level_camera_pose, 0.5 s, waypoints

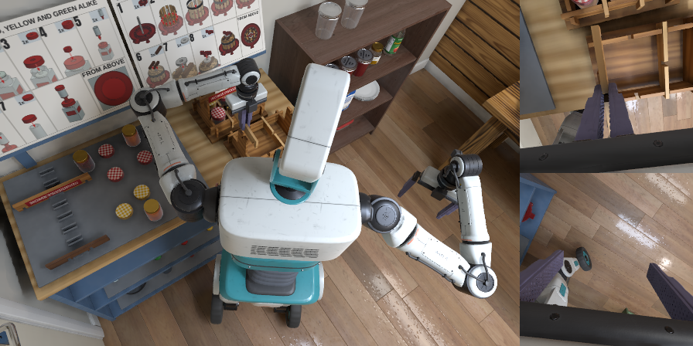R 620 1047 476, 0 100 0, 84 0 -54, 128. L 24 1023 750, 0 100 -1, 87 1 50, 8. Base. Camera 2054, 7 88 48, 100 -8 0
R655762369500600500584500446128 L506756437500600499587501550008 B500500500

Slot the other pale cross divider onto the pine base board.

R655761369500600500585500447128 L521772444500600500586500551000
